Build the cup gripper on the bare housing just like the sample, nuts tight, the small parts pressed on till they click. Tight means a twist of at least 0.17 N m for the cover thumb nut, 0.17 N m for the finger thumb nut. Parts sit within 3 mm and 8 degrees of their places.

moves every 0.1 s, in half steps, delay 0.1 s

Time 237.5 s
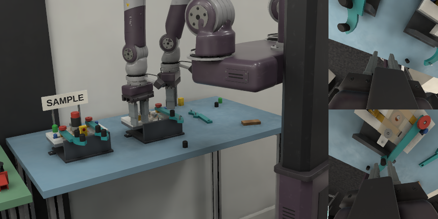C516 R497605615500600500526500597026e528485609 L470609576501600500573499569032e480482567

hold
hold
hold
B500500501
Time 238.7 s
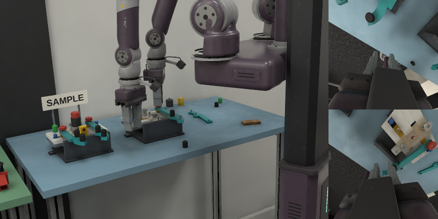C516 R482601604500600500503500600026e513482605 L464609561500600501555499583032e476482553

B515494567
B513494558
B510496544
B506497530
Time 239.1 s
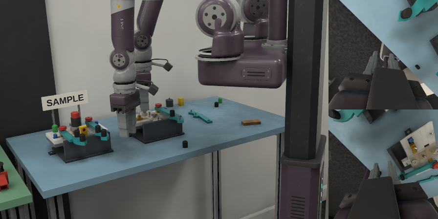C516 R473601594500600501486500599026e504482601 L462609549500600501541499591032e476482544

B503499514
hold
hold
hold
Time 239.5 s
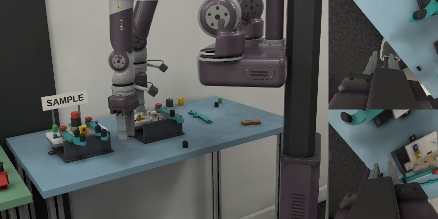C516 R470601591500600501481500598026e501482599 L462608544500600501536499593032e476482541

hold
R513492518500502500507
R526484540500504500500
R545486571499506501500
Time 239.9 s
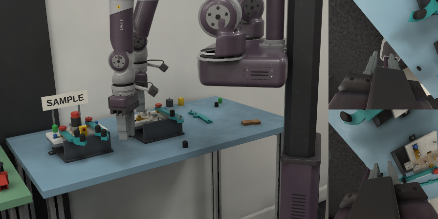C516 R471600593500600501482500598033e502480602 L462609544500600501536499593032e476482541

R562494593500508500500
R571502607500510500500
R574508616500512500500
R575512617501512499500
